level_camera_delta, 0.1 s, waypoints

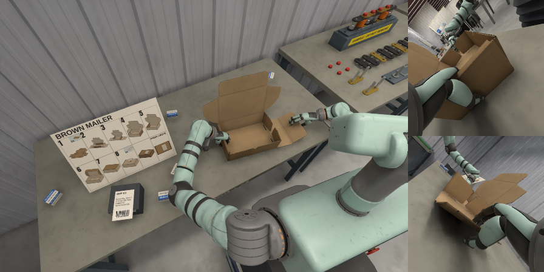R 453 863 645, -50 87 3, -86 -50 5, 31, tips 13 17 104, 18 61 105, 4 61 106. L 79 876 538, 8 100 2, -96 8 -28, 3, tips 12 -32 103, 15 -47 103, 3 -48 103. Base. Camera 896, -1 83 56, 100 2 0

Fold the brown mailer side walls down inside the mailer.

R500500500500498498492t500505500i500495500m500494499 L499504500500500498497t501473486i502515493m501509495 B500499500
